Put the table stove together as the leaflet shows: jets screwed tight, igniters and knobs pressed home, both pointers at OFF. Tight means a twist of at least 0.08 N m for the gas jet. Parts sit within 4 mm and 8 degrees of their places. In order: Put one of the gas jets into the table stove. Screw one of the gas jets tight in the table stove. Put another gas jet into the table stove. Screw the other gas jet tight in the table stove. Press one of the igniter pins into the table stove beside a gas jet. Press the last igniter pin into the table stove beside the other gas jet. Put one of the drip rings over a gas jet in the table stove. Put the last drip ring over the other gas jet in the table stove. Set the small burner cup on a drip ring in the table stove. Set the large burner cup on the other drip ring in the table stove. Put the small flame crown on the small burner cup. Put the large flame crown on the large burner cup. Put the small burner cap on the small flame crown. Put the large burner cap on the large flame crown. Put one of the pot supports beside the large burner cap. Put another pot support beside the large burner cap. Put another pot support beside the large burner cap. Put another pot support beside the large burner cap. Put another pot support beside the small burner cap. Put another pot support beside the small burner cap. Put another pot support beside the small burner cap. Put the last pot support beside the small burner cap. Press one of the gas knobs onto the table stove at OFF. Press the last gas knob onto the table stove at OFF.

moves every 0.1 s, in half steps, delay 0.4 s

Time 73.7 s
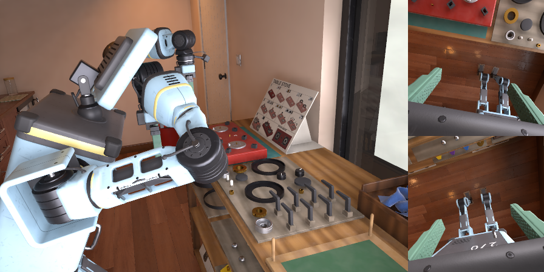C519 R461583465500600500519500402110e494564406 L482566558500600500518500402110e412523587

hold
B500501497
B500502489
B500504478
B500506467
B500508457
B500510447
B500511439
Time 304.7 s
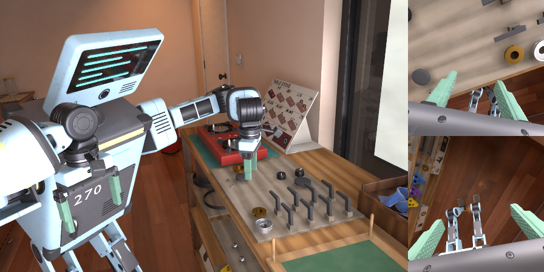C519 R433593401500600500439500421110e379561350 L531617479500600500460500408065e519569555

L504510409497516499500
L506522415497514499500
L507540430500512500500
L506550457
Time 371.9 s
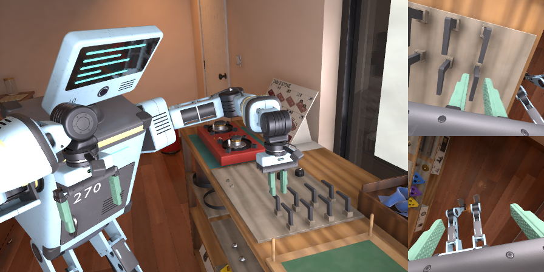C519 R433593401500600500439500421110e378558351 L547624461501600493403500476024e523569538

L502512499
L502520499e500498500
L499524498
L499526498499500498500
L500528500
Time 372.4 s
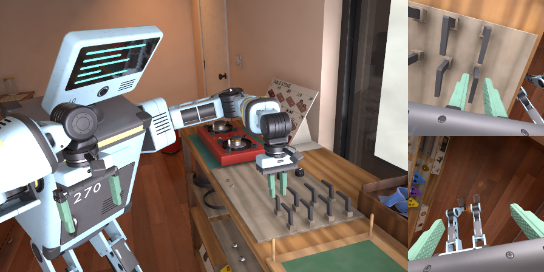C519 R433593401500600500439500421110e378558351 L547625461501600493403499476024e523570539

L500526500
L500520500
L500514500
L500508500
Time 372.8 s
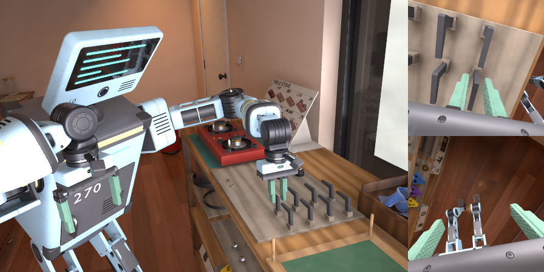C519 R433593401500600500439500421110e378558351 L547630461502600492403500476024e523570538

hold
hold
hold
hold
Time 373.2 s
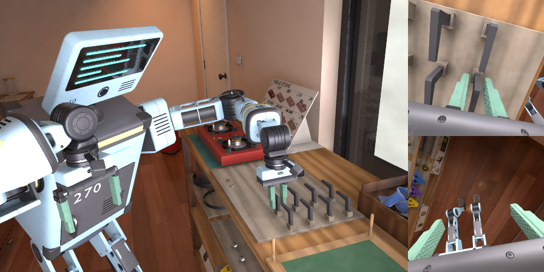C519 R433593401500600500439500421110e378558351 L547634461502600492403500476024e523572538

L497500499500500500476
hold
L500500500
hold
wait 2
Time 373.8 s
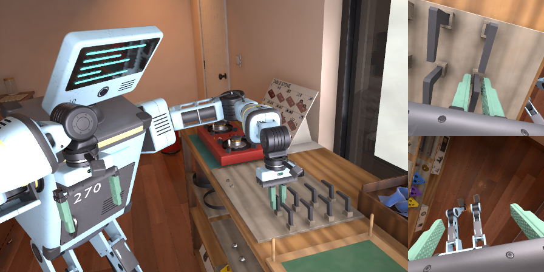C519 R433593401500600500439500421110e378558351 L547634461502600492403500476012e523572538

L499480503
L498458505500498500500
L495436521500488500500
L490428538503476501500
L487432547503466501500
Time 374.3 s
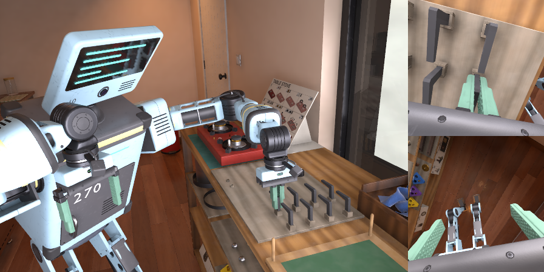C519 R433593401500600500439500421110e378559351 L547633461502600492403500476008e523571539

L488442549503462501500
L488446551503462503500
L487448552503462503500e488490538
L485456554503460503500
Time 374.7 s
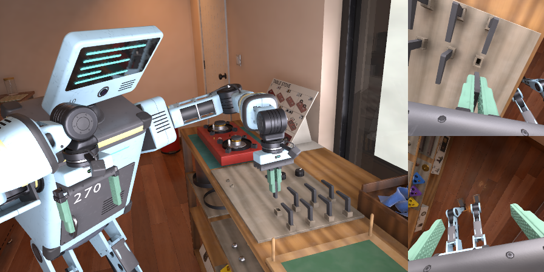C519 R433593401500600500439500421110e378558351 L545619468503600493408500461008e521565545

L483466559503460501500
L481482566503462501500
L482492568501462502500
L482498570501460502500
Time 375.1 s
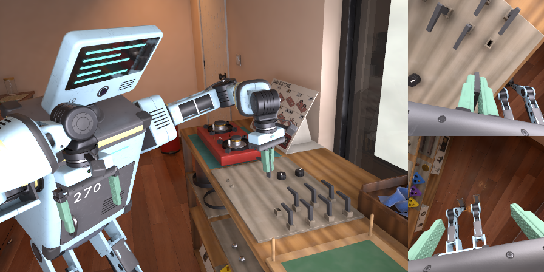C519 R433593401500600500439500421110e378558351 L542608479503600496423500436008e518562554

L481500573501460502500
L479500573500462500500
L479502573500462500500
L479502573501462502500
